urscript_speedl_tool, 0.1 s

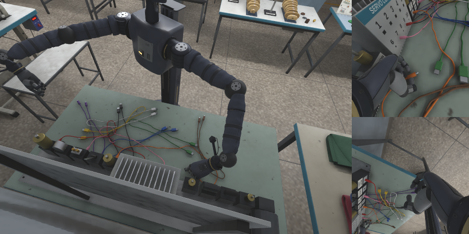R -681 709 621, 84 34 -41, -31 94 15, 10, tips 18 29 107, 18 65 108, 6 43 74, -10 41 66, -22 40 59. L 138 857 278, -7 97 21, 94 0 34, 10, tips 18 -29 106, 18 -65 107, 6 -43 74, -10 -40 66, -21 -39 60. Base. Camera 862, 4 82 57, 100 -5 0

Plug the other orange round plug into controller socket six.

speedl(in_tool([0.000, 0.000, 0.000, 0.00, 0.00, 0.00]), a=5) # right
rq_move(227) # right
set_thumb([0.000, 0.000, 0.000]) # right
set_index([0.000, 0.000, 0.000]) # right
set_middle([0.000, 0.000, 0.000]) # right
set_ring([0.000, 0.000, 0.000]) # right
set_little([0.000, 0.000, 0.000]) # right
speedl(in_tool([0.001, -0.006, 0.018, 0.00, 0.00, 0.00]), a=5) # left
rq_move(228) # left
set_thumb([0.000, 0.000, 0.000]) # left
set_index([0.000, 0.000, 0.000]) # left
set_middle([0.000, 0.000, 0.000]) # left
set_ring([0.000, 0.000, 0.000]) # left
set_little([0.000, 0.000, 0.000]) # left
set_base([0.000, 0.000, 0.00])
